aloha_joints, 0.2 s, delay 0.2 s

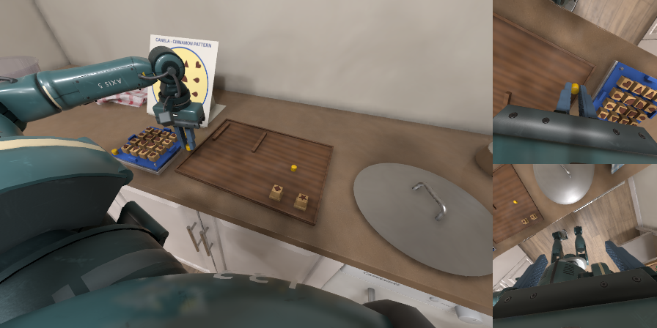R joints 161 28 -116 85 -30 109 -127, 323 -140 1361, 0 0 -100, 0 -100 0, 110. L joints 90 92 -86 115 -88 93 48, 343 440 1003, 1 0 -100, -42 91 0, 15. Torso joints 416. Base. Head 37 44. Camera 95 49 1347, 57 43 -70, 60 -80 0
[1.574, 1.605, -1.505, 2.009, -1.543, 1.628, 0.842, 0.13, 2.815, 0.483, -2.019, 1.491, -0.530, 1.899, -2.212, 1.00, 0.416, 0.000, 0.000, 0.000, 0.641, 0.773]

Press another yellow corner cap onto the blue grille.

[1.580, 1.876, -1.508, 2.061, -1.539, 1.639, 0.831, 0.06, 2.815, 0.477, -2.019, 1.476, -0.530, 1.908, -2.217, 1.00, 0.412, 0.000, 0.000, 0.000, 0.641, 0.773]
